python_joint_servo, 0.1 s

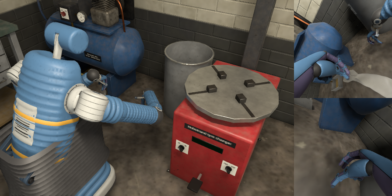R joints 78 14 -73 55 61 -39 4, 906 14 121, -14 7 -99, 80 59 -7, 50, tips 15 9 144, 24 74 142, 6 74 142, -9 31 71. L joints 42 27 -32 133 -5 -105 43, 630 191 423, 6 15 -99, -97 -21 -9, 0, tips 11 -38 143, 21 -47 142, 4 -49 142, -9 -36 58. Torso joints 30. Camera -512 -952 1584, 66 43 -62, 54 -84 -1
right.servo_j([1.354, 0.249, -1.280, 0.962, 1.060, -0.681, 0.065])
right.gripper.move(0.050)
right.move_thumb(0.015, 0.009, 0.144)
right.move_index(0.024, 0.074, 0.142)
right.move_middle(0.006, 0.074, 0.142)
right.move_ring(-0.009, 0.031, 0.071)
left.servo_j([0.735, 0.470, -0.560, 2.321, -0.092, -1.840, 0.759])
left.gripper.move(0.000)
left.move_thumb(0.011, -0.038, 0.143)
left.move_index(0.021, -0.047, 0.142)
left.move_middle(0.004, -0.049, 0.142)
left.move_ring(-0.009, -0.036, 0.058)
torso.move(0.030)

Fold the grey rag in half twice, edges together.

right.move_thumb(0.015, 0.009, 0.143)
right.move_index(0.024, 0.073, 0.142)
right.move_middle(0.006, 0.073, 0.142)
left.move_thumb(0.019, -0.081, 0.132)
left.move_index(0.018, -0.029, 0.132)
left.move_middle(0.005, -0.028, 0.130)
